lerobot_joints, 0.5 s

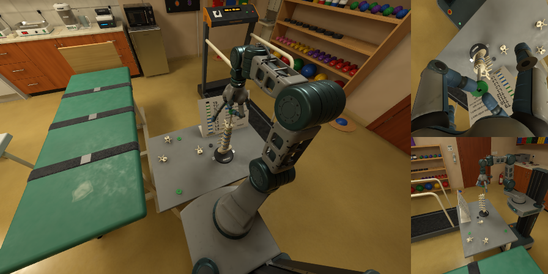R joints 70 -66 0 99 0 81 -7, 440 -177 397, 0 0 -100, 100 5 0, 19, tips 0 -19 127, 102 0 153, 0 19 127, -105 0 152. Torso joints 593. Base. Head -22 52. Camera 10 135 859, 58 -23 -78, -37 -93 0
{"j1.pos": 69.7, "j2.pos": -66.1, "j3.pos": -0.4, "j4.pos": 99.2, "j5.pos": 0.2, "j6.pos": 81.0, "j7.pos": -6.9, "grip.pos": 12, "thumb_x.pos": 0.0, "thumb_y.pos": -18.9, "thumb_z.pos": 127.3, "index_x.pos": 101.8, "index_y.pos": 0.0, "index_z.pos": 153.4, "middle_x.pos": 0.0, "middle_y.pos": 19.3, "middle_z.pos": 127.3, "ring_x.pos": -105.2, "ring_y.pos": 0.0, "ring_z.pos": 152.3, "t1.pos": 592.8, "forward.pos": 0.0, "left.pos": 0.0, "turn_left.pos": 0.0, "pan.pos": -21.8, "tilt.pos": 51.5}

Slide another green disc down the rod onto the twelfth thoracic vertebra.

{"j1.pos": 69.9, "j2.pos": -66.3, "j3.pos": -0.3, "j4.pos": 100.2, "j5.pos": 0.2, "j6.pos": 79.9, "j7.pos": -6.9, "grip.pos": 3, "thumb_x.pos": 0.0, "thumb_y.pos": -17.4, "thumb_z.pos": 125.7, "index_x.pos": 101.8, "index_y.pos": 0.0, "index_z.pos": 153.4, "middle_x.pos": 0.0, "middle_y.pos": 15.6, "middle_z.pos": 124.7, "ring_x.pos": -105.0, "ring_y.pos": 0.0, "ring_z.pos": 152.4, "t1.pos": 592.8, "forward.pos": 0.0, "left.pos": 0.0, "turn_left.pos": 0.0, "pan.pos": -21.7, "tilt.pos": 51.5}
